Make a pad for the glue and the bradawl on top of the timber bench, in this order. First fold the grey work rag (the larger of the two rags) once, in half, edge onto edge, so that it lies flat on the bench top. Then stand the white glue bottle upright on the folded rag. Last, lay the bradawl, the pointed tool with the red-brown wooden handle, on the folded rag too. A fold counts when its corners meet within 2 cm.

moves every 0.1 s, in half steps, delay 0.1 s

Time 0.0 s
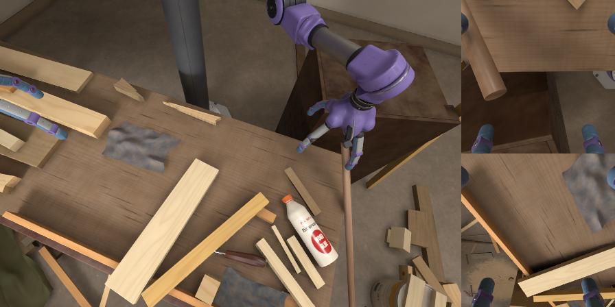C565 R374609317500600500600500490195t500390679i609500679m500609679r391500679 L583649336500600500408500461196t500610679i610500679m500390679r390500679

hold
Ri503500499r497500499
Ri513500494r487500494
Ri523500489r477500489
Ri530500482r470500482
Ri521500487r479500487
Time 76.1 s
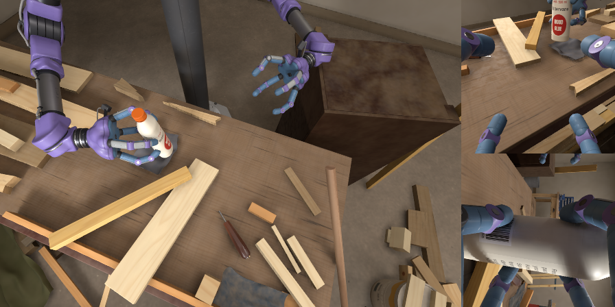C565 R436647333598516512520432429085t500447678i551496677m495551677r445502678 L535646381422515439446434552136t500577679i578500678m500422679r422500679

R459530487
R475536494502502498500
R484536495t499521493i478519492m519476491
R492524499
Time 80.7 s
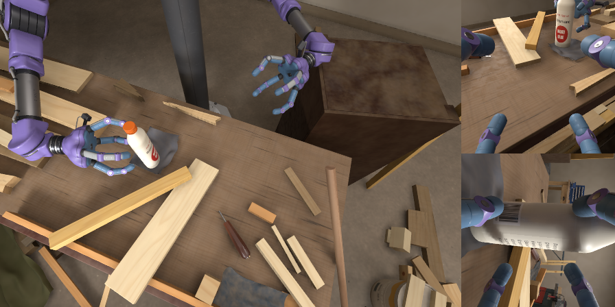C565 R414658329597523507521432430106t500437679i562500678m500562679r437500679 L535646381422515439446434552136t500577679i578500678m500422679r422500679

R429474438500504528500t500512500i488500500m500488500r512500500
R455476411501508538500t500511500i489500500m500488500r512500500
R481482395501514542500t500503500i498500500m500498500r502500500
R507484387501522540500t500505499i491500498m500491498r509500498
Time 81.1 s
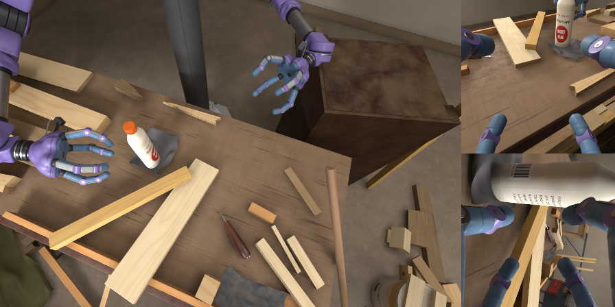C565 R403654312589546502533439428080t500450679i550500678m500550679r450500679 L535646381422515439446434552136t500577679i578500678m500422679r422500679

R523484386501528534500t500504500i496500500m500496500r504500500
R541484390500532524500
R556486397499534518500t500502500i498500500m500497500r503500500
R571488408499532512500t500510497i485500495m500484495r516500495
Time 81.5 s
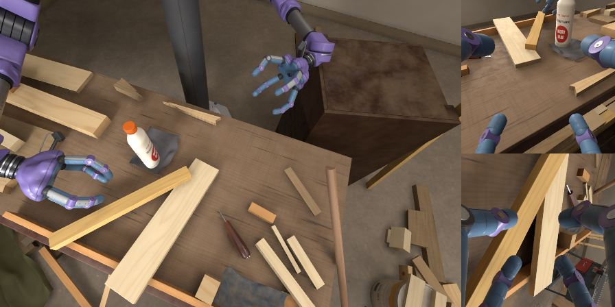C565 R410651289578562486528446421072t500454678i546500678m500545678r455500678 L534646381422515439446434552136t500577679i578500678m500422679r422500679

R581488415499532508500t500503499i495500499m500495499r505500499
R592488422498530504500t500507498i490500497m500490497r510500497
R599488432500528500500t500495502i508500503m500509503r491500503
R605488441500526498500
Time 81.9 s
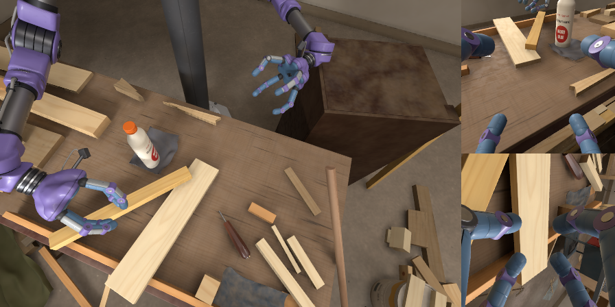C565 R428649272571564471514447416056t500460677i537500676m500536676r464500676 L534646381422515439446434552136t500577679i578500678m500422679r422500679

R608488447500526496500
R613488455502524496500
R615488460502524496500
R618488466502522496500
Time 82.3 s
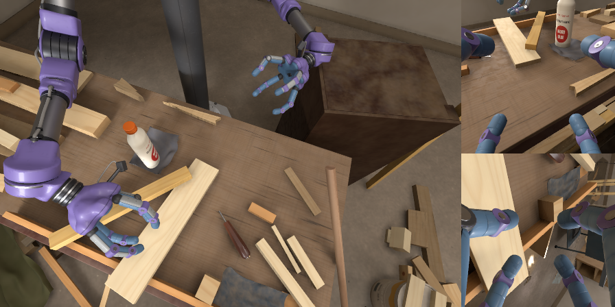C565 R450647261568562461498448414070t500455679i545500678m500545679r455500679 L534646381422515439446434552136t500577679i578500678m500422679r422500679

R618492472502522496500
R621494478504522496500
R623496486502522498500
R624502492502522498500
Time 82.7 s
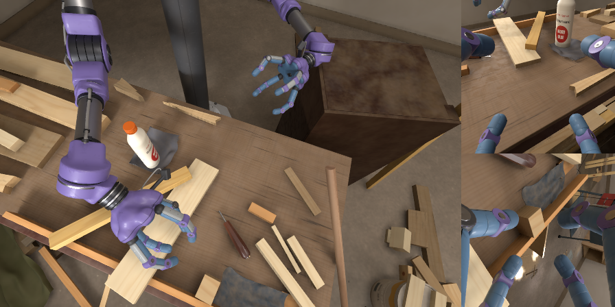C565 R474646256563562452484451415070t500455679i545500678m500545679r455500679 L534646381422515439446434552136t500577679i578500678m500422679r422500679

R624510498502524498500
R619524504500526502500
R613538513498526504500
R596554520495524506500
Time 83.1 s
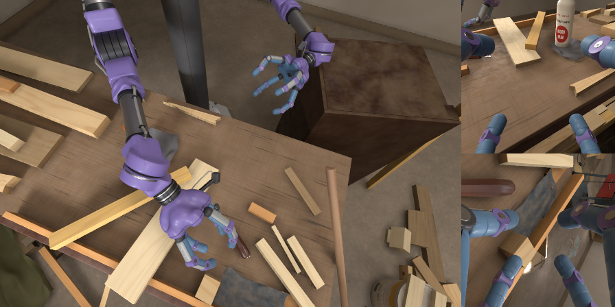C565 R498651256553563443469451418070t500455679i545500678m500545679r455500679 L534646381422515439446434552136t500577679i578500678m500422679r422500679

R576566524493522511500
R548566526493518511500
R526554522495512508500
R509534513496506504500
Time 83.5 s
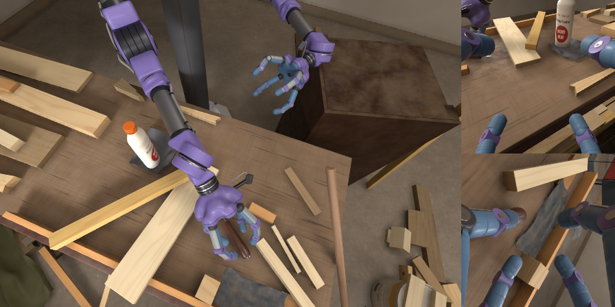C565 R508664260541563434463446425070t500455679i545500678m500545679r455500679 L535646381422515439446434552136t500577679i578500678m500422679r422500679

hold
hold
hold
hold
R501514494498498500500t500502499i498500499m500497499r503500499
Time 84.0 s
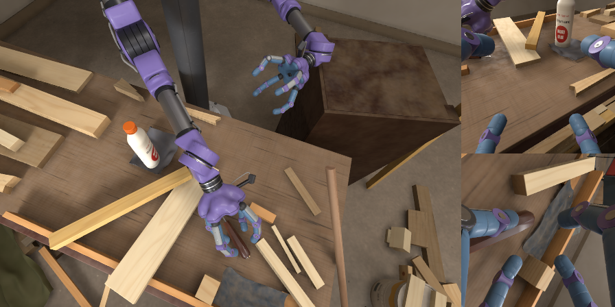C565 R509665260540563434463445425070t500455679i545500678m500545679r455500679 L535646381422515439446434552136t500577679i578500678m500422679r422500679

R503526488t500505499i493500498m500492498r507500498
R501532488498498500500t500501500i498500500m500498500r502500500
R501528494t500503499i495500499m500495499r505500499
R500530500t500498501i503500501m500504501r497500501
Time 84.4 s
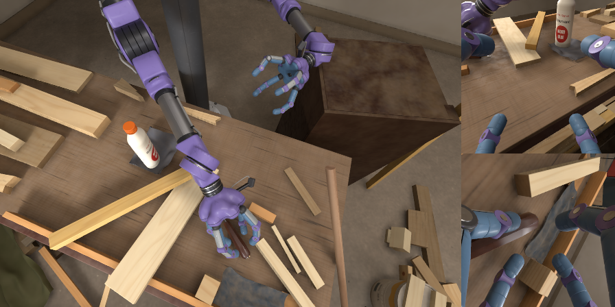C565 R509670258541562433464444426063t500458678i541500678m500540678r459500678 L535646381422515439446434552136t500577679i578500678m500422679r422500679

R500526500
R498524500
R498520500i502500501
R500512500
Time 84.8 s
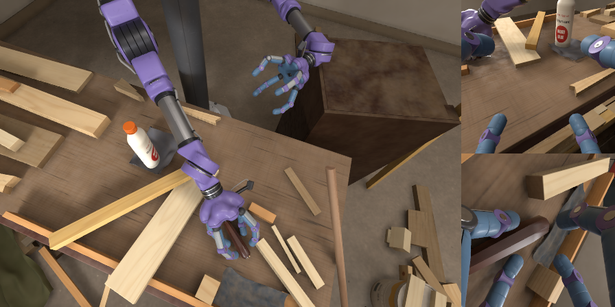C565 R509676258541562433464444426067t500457679i543500678m500543678r457500678 L535646381422515439446434552136t500577679i578500678m500422679r422500679

hold
Rt500499500
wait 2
R500502502t500511500i488500500m500489500r511500500
R500504502
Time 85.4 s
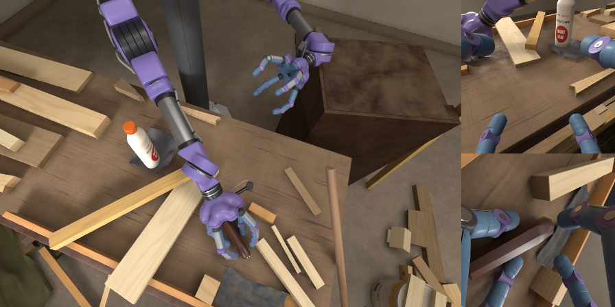C565 R509677258541562433464444426067t500457679i544500679m500543679r457500678 L535646381422515439446434552136t500577679i578500678m500422679r422500679

Rt500512500i487500500m500488500r512500500
R498502500t500512500i487500500m500488500r512500500
R498502502t500499500i487500500m500488500r499499500
R498502502t500502499i498500499m500499499r504498498
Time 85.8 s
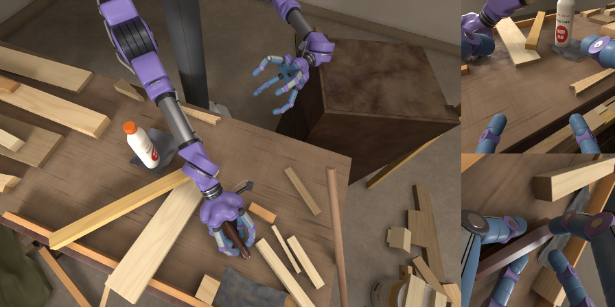C565 R509677259541562433464444426039t500470680i527500680m500528679r468503680 L535646381422515439446434552136t500577679i578500678m500422679r422500679

R498504502t500505497i498500497m500498497r508496496
Rt500507497i498500496m500498497r509497496
R498504502
Ri499500499
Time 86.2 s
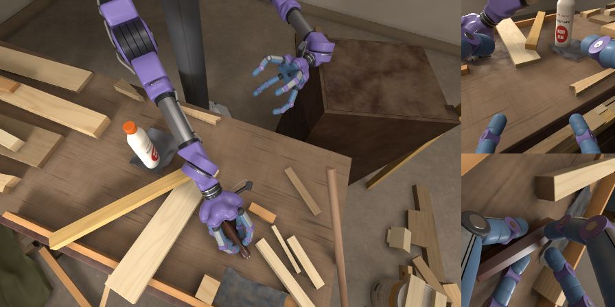C565 R508678259541562433464444426034t500470679i522500676m500524676r469503679 L535646381422515439446434552136t500577679i578500678m500422679r422500679

Rr507494498
hold
hold
R500490502500498500500
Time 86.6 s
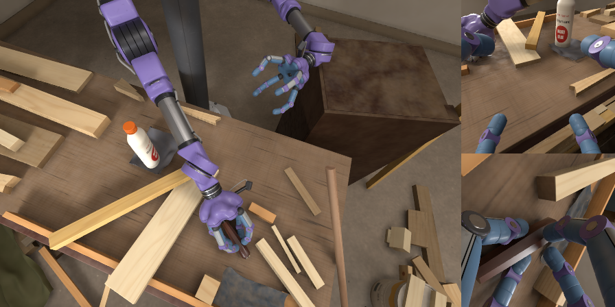C565 R508678259541562433464444426033t500471678i522500675m500523676r469504679 L535646381422515439446434552136t500577679i578500678m500422679r422500679

R500476504
R500466504
R500462504
R498462504
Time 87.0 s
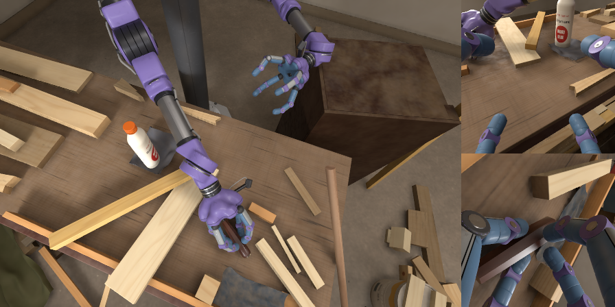C565 R508673260542562434464444425033t500470679i522500676m500523676r469503679 L535646381422515439446434552136t500577679i578500678m500422679r422500679

R499462506
R497468508
R497472506
R496484502r508494496
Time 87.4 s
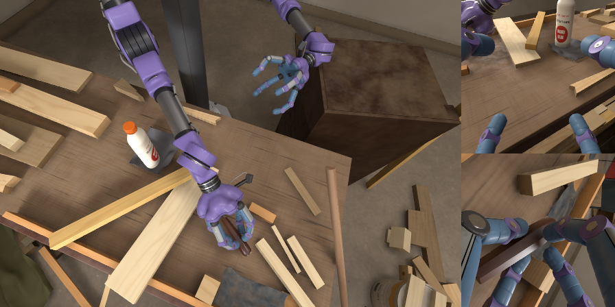C565 R508666261542562434464444425033t500470679i522500676m500523676r469503679 L535646381422515439446434552136t500577679i578500678m500422679r422500679

hold
R500500500
hold
hold
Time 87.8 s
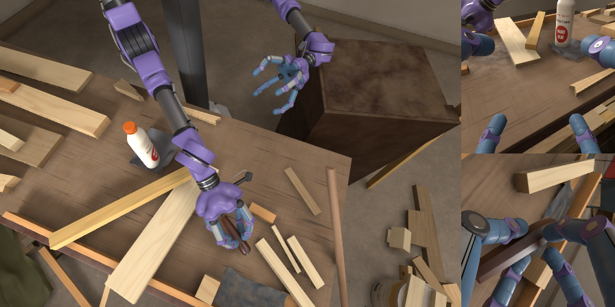C565 R507665262542562434464444425034t500470679i522500676m500523676r469503679 L535646381422515439446434552136t500577679i578500678m500422679r422500679

R492468495493502493500
R483434491487504487500
R469410495481504484500
R460404499477504484500
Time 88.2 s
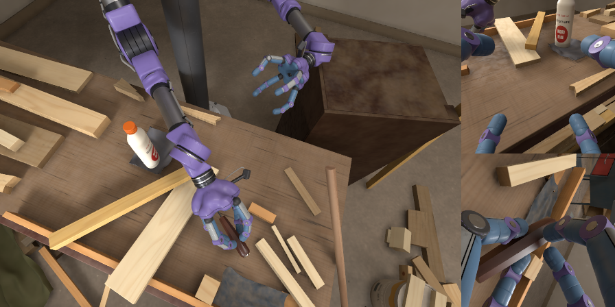C565 R504653260545553428458441431034t500470679i522500676m500523676r469503679 L535646381422515439446434552136t500577679i578500678m500422679r422500679

R447402508475504484500
R439402515475502486500
R434410526477502488500
R433416536475502490500
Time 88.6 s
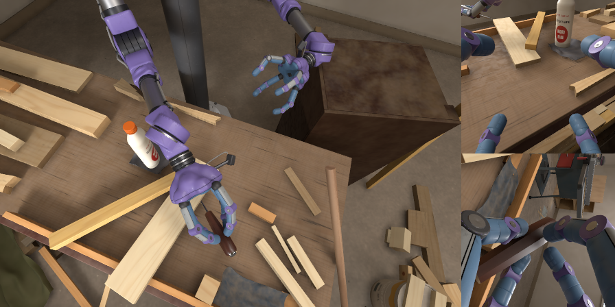C565 R492631263548535419451435442034t500470679i522500676m500523676r469503678 L535646381422515439446434552136t500577679i578500678m500422679r422500679

R430424546475502492500
R428428554477502494500
R429434562478500496500
R432438570478498498500
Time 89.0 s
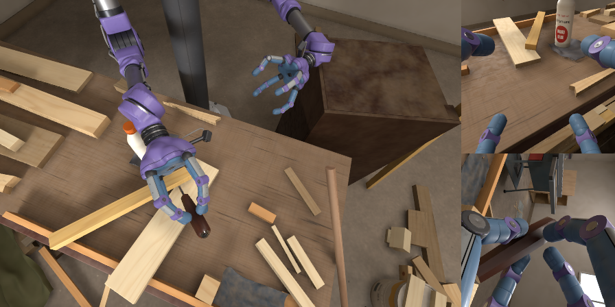C565 R477615275548520415447429454034t500470679i522500676m500523676r469503678 L535646381422515439446434552136t500577679i578500678m500422679r422500679

R436446578478496500500
R443450585478494502500
R449456592480492504500
R454464598482490505500
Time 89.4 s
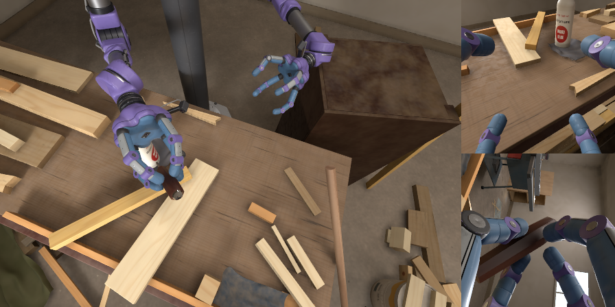C565 R464604293551508414450422463034t500470679i522500676m500523676r469503678 L535646381422515439446434552136t500577679i578500678m500422679r422500679

R463474605485488509500
R471484609489484511500r507493497
R481496612493480513500
R487512611495478514500
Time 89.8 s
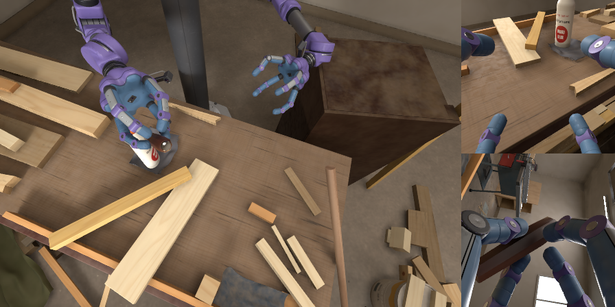C565 R458600316559505420460416465034t500470679i522500676m500523676r469502679 L535646381422515439446434552136t500577679i578500678m500422679r422500679

R493530609499476516500
R496546603505474518500
R496562593509474517500
R491576585514476519500
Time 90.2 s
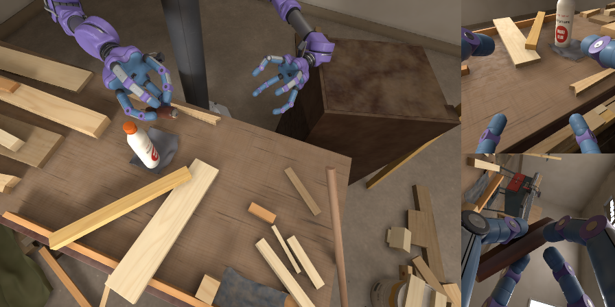C565 R457608338571515431477413457034t500469679i522500676m500523676r469502679 L535646381422515439446434552136t500577679i578500678m500422679r422500679

R484588572516478521500
R477596560518478523500
R468602547520482522500
R459604536520486524500
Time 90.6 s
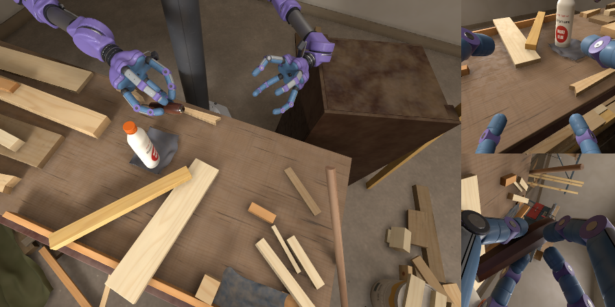C565 R452631353576536446499418443034t500469679i522500676m500523676r469502679 L535646381422515439446434552136t500577679i578500678m500422679r422500679

R450602526518488525500
R445598517518490525500
R440594507518494523500
R440588499516496521500
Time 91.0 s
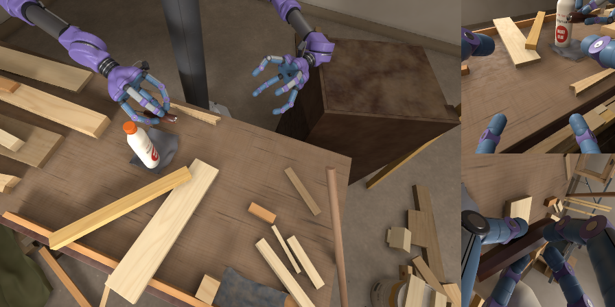C565 R440652357571555456515427434034t500469679i522500676m500523676r469502679 L535646381422515439446434552136t500577679i578500678m500422679r422500679

R455572494509498515500
R475554492505500510500
R493542493
R501538492
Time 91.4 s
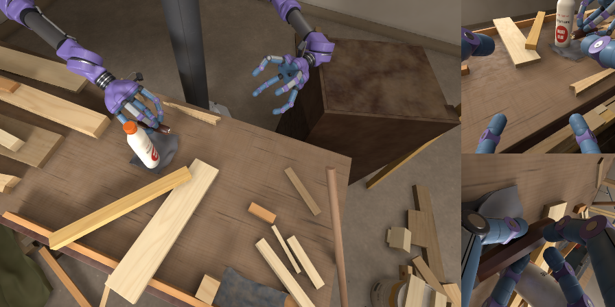C565 R435663355568560458520430432034t500469679i522500676m500523676r469502679 L535646381422515439446434552136t500577679i578500678m500422679r422500679

R505538492
R505536492
R503524494502498500500
hold
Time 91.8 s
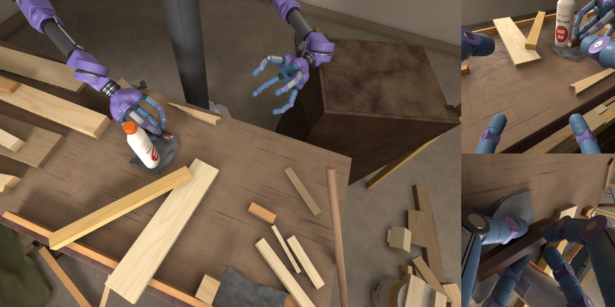C565 R436670354569560459520430431034t500469679i522500676m500523676r469502679 L535646381422515439446434552136t500577679i578500678m500422679r422500679

hold
hold
R500508500
R500516500
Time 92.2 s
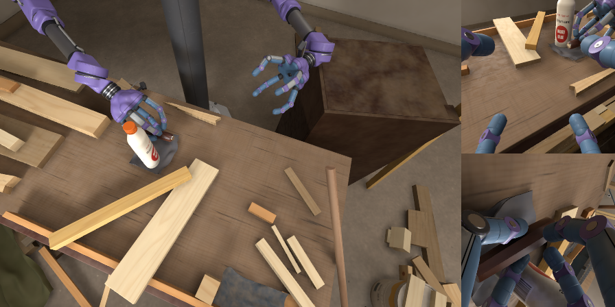C565 R436671354569560460520430431034t500469679i522500676m500523676r469502679 L535646381422515439446434552136t500577679i578500678m500422679r422500679

R502520500
R500518500
R500516500
R500512500r508498497
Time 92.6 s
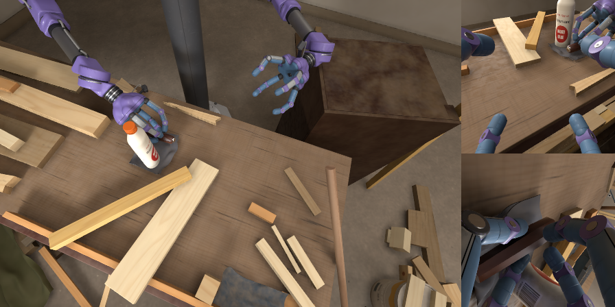C565 R437674354569560459520430431034t500469679i522500676m500523676r469502679 L535646381422515439446434552136t500577679i578500678m500422679r422500679

R500510500
R498506500
R498504500
hold
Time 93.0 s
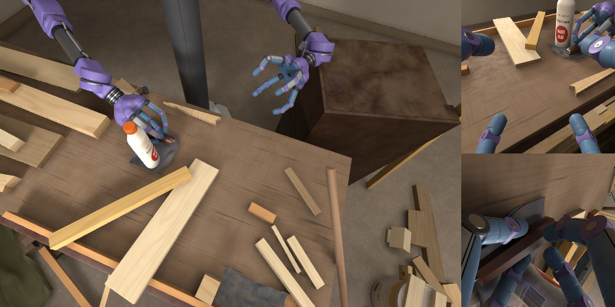C565 R436676354569560459520430431034t500470679i522500676m500523676r470504678 L535646381422515439446434552136t500577679i578500678m500422679r422500679

hold
hold
R500498500t500506498
Rt500504498i502500501m500502500r505496498
R500496500t500499499i509500502m500508501r499496499
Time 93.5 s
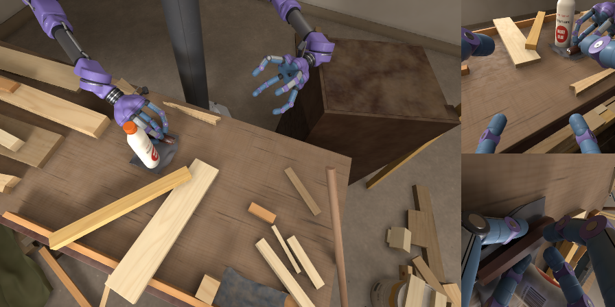C565 R436676354569560459520430431033t500470679i522500676m500523676r470504678 L535646381422515439446434552136t500577679i578500678m500422679r422500679

Rt500493500i515500503m500514503r493496500
Rt500492500i514500502m500513502r492497500
Rt500494501m500509502r493498501
Rt500497500m500504501r496499501
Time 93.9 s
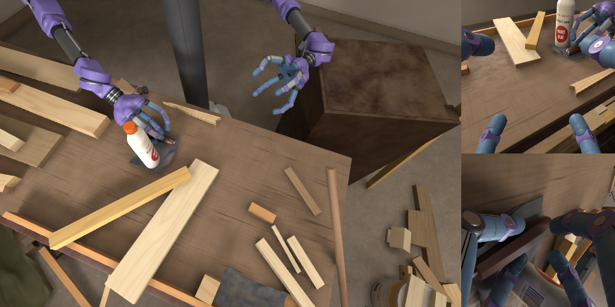C565 R436675354569560459520430431054t500462679i536500678m500536678r463500678 L535646381422515439446434552136t500577679i578500678m500422679r422500679

Rr499500501
hold
Rr501500500
hold
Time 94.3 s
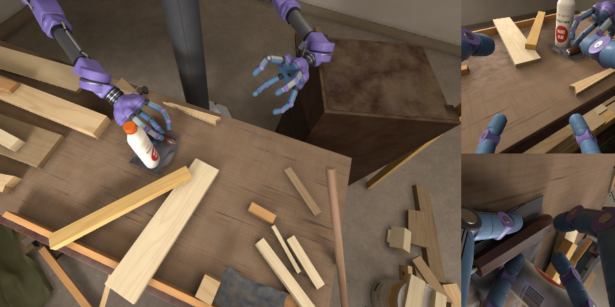C565 R436675354569560459520430431058t500461679i538500678m500539679r461500679 L535646381422515439446434552136t500577679i578500678m500422679r422500679

Rt500500501
Rt500499501i502500501m500502500r499500500
R500486504498500502500t500485500i514500500m500514500r487500499
R503464508494500504500t500474499i521500500m500521500r479500500
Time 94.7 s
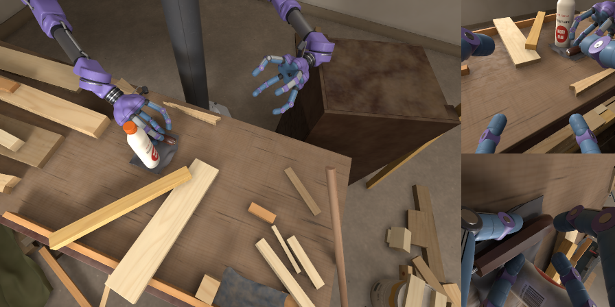C565 R436674354568560459521430431066t500457679i542500679m500542679r458500679 L535646381422515439446434552136t500577679i578500678m500422679r422500679

R501454512495498510500t500480499r482500500
R497458516501494514500t500493500
R484468523510490523500t500501500
R466478527517488537500t500502500
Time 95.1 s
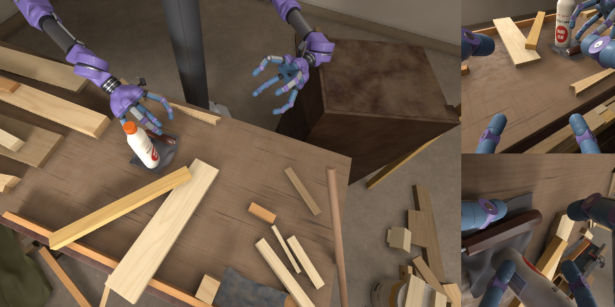C565 R434666359561571464534436431101t500439679i559500679m500560679r440500679 L535646381422515439446434552136t500577679i578500678m500422679r422500679

R452484528518488547500
R437480519514492551500t500501500
R425474512510498553500
R415468495506504554500
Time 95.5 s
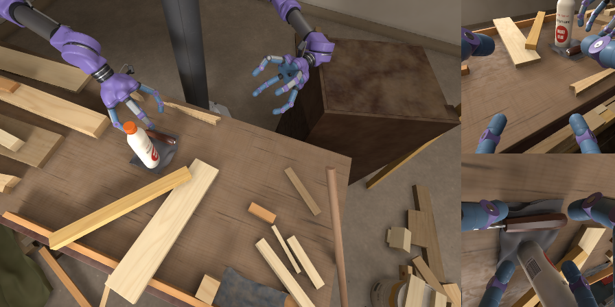C565 R422663363537589473554456428100t500440679i559500679m500560679r440500679 L534646381422515439446434552136t500577679i578500678m500422679r422500679

R410460475500510552500
R413454449498516544500
R424454426497522532500
R434458409499530518500
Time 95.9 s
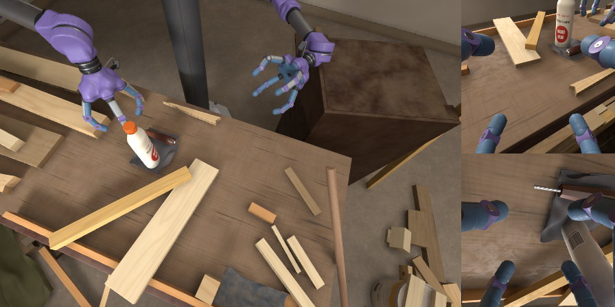C565 R404654353505595471557473422100t500440679i559500679m500560679r440500679 L535646381422515439446434552136t500577679i578500678m500422679r422500679

R446460400500534506500
R453456398504536498500
R460450399503536494500
R466442400505534490500
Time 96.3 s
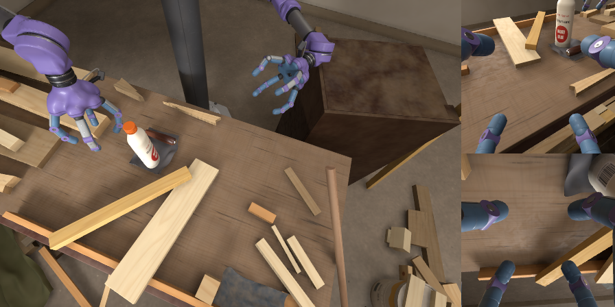C565 R393644331498596473535475410100t500440679i559500679m500560679r440500679 L535646381422515439446434552136t500577679i578500678m500422679r422500679

R472436404505534486500
R476442406503532484500
R482460407501530484500
R491488410497528484500
